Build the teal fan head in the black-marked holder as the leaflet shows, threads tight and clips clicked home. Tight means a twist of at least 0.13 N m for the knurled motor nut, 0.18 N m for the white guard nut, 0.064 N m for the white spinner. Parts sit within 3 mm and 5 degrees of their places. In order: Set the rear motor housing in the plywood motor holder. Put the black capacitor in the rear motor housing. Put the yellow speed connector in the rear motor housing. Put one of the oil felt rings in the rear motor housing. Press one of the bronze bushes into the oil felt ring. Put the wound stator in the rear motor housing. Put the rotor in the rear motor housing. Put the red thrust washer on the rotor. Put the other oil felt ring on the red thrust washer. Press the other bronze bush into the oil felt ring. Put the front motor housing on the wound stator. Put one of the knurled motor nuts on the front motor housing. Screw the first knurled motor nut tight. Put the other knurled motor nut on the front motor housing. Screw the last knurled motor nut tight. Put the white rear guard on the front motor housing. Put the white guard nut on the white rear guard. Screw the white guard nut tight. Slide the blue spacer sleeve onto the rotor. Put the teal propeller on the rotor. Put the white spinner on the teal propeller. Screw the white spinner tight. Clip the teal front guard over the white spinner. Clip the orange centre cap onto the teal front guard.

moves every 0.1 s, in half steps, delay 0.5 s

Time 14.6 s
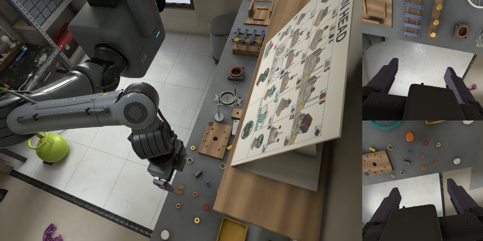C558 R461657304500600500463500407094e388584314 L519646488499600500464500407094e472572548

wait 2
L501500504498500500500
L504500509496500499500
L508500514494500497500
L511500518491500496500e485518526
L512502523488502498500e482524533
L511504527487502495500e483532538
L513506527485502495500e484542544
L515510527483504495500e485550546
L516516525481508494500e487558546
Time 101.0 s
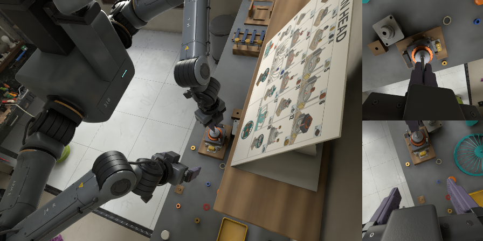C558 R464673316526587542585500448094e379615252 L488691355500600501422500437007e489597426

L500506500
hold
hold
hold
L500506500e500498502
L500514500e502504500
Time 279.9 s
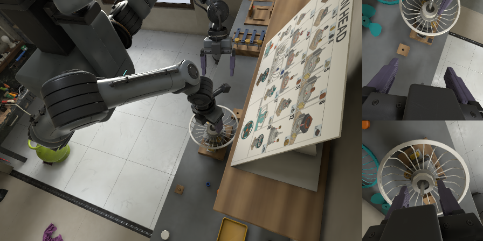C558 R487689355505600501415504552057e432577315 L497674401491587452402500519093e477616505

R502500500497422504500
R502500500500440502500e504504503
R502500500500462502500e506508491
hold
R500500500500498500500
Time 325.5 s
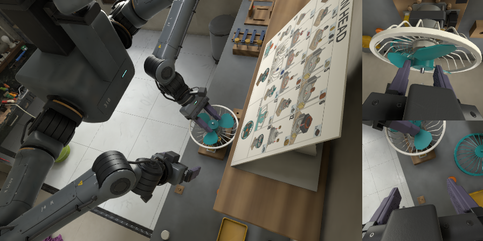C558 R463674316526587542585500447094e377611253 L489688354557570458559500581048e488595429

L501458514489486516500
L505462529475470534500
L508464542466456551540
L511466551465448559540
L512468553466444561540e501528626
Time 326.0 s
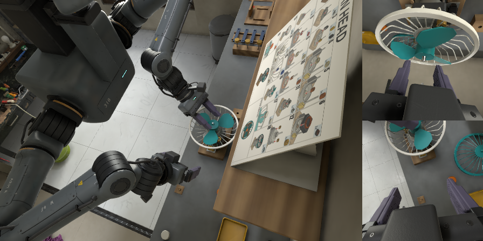C558 R463674316526587542585500447094e377611253 L489679354556571458558502581048e486589433

L512472555470442564540e491530616
L510478555474440564540
L512486555476438563538
L512496557480438563500
L513512561486438566500
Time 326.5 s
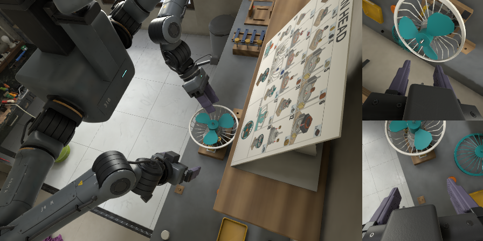C558 R463674316526587542585500447094e377611253 L492669366539581456508545589048e489593464

L514524570490438567500
L514536580494440566500e468552573
L510536575499448559500e468540561
L505524560502458545500
L501512537501474527500
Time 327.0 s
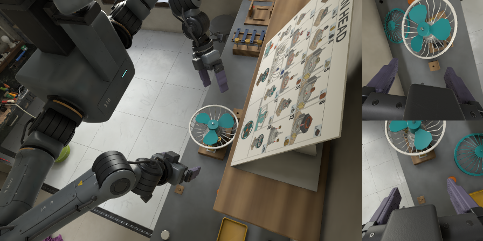C558 R463674316526587542585500447094e377611253 L495667383512587453431542559094e485606490

L501506514502490511500
L502502502502498502500
hold
hold
R488516479491484496460
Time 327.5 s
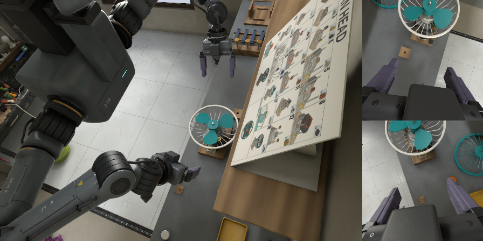C558 R463674316526587542585500447094e377611253 L497674401491587452402501520094e477617505

R475536457479468492460
R463552436471454491460
R454564420465440491460
R452568418465434493467
R454570420465432493500e486508497
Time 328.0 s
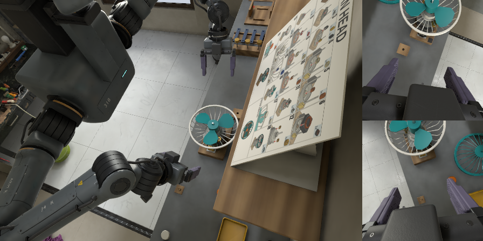C558 R462675314525588541588497452094e377611253 L498675401491587452402500519094e477617505

R455568416466432498500
R453566412467432500500
R451568412471430505500
R451566416472432507500
R462554432479444506500e494508499
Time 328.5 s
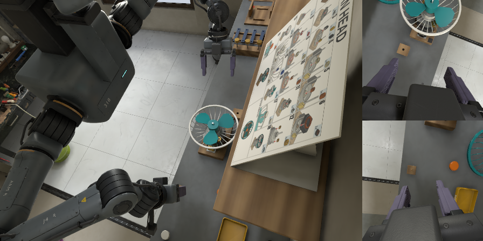C558 R451693293515596524598483510046e372615251 L498675401491587452402500519094e477617505

R472540454485460505500
R488520475491480504500
hold
R500500500500500500500
hold
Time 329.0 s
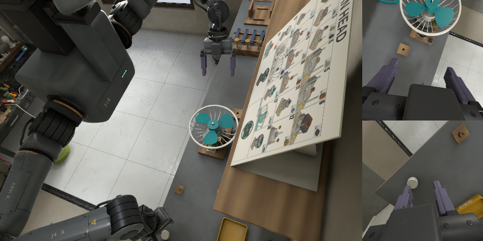C558 R438710271502600504573496568044e369619251 L498675401491587452402500519094e477617505

hold
R502524500e503518496
R502548500e509530496
R502552500e509528496
R502540500
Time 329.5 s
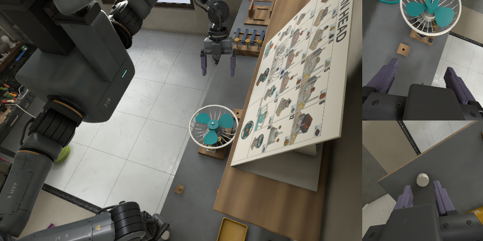C558 R436713268500600500566500575044e370619251 L498675401491587452402500519094e477617505

R500522500
hold
R500500500
R502500500500500500460
R502500500500500500460
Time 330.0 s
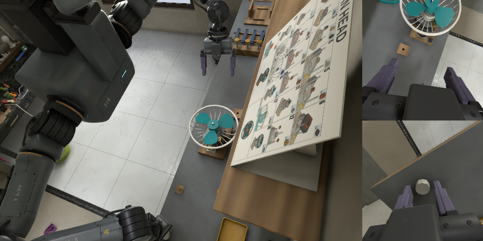C558 R437723268500600500566500575044e372625250 L498675401491587452402500519094e477616505

R500500500500500500460
hold
R500500500500500500463
R500500500
hold
